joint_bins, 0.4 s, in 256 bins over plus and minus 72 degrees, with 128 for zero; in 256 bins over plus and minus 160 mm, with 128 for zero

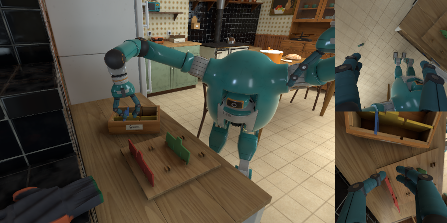R joints 139 93 -108 88 116 -90 -110, 506 -403 151, -10 9 -99, -64 76 13, 21, tips 0 -20 145, 12 19 147, -12 19 147. L joints 147 76 -75 94 -58 115 -31, 448 222 350, 0 0 -100, 0 -100 0, 126, tips 0 75 145, 12 -74 147, -12 -74 147. Torso joints 356. Camera 1078 41 512, -81 -38 -44, -42 91 0

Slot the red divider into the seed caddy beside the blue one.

124 100 129 106 135 130 119 43 128 128 128 128 128 128 128 128 128 128 128 128 128 128 128 128 255 128 128 128 128 128 128 128 128 128 128
